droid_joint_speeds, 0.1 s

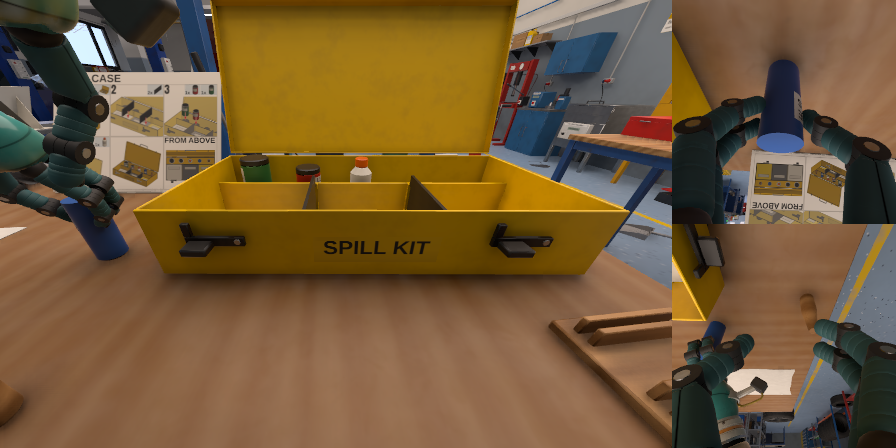R joints 91 12 -58 95 82 -84 -88, 327 196 1019, -3 38 -93, -100 -9 0, 54, tips 0 -36 145, 12 35 146, -12 35 146. L joints 82 88 -89 118 -112 54 152, 475 347 925, 42 3 -91, -6 100 0, 30, tips 0 23 145, 12 -24 146, -12 -25 147. Torso joints 485. Base. Head 0 30. Camera 199 0 1066, 87 0 -50, 0 -100 0

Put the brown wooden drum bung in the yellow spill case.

[0.06, -0.37, -0.09, -0.23, 0.05, 0.07, -0.40, 0.56, 0.000, 0.000, 0.000, 0.000, 0.000, 0.000, 0.000, 0.000, 0.000, 0.00, 0.00, 0.00, 0.00, 0.00, 0.00, 0.00, 0.88, 0.000, 0.000, 0.000, 0.000, 0.000, 0.000, 0.000, 0.000, 0.000, 0.000, 0.000, 0.000, 0.00, 0.00, 0.00]
